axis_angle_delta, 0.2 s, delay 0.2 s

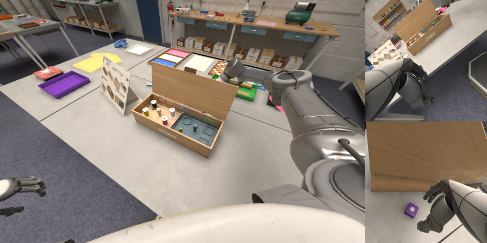R 699 -328 123, -1 1 -100, -13 99 2, 61, tips 12 12 134, 26 89 135, 7 90 136, -11 44 72. L 287 484 167, 0 0 -100, -71 71 0, 42, tips 14 -21 134, 25 -80 135, 7 -80 135, -11 -81 131. Base. Head -12 50. Camera 130 -15 660, 62 -13 -77, -20 -98 0

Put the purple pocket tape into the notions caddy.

right position: -1.3 2.5 -4.3; rotation: 0.60 -0.77 -0.23 0.2; gripper: 6.1; thumb: 0.0 0.0 0.0; index: 0.0 0.0 0.0; middle: 0.0 0.0 0.0; ring: 0.0 0.0 0.0
left position: 0.0 0.0 0.0; gripper: 4.2; thumb: 0.0 0.0 0.0; middle: 0.0 0.0 0.0; ring: 0.0 0.0 0.0
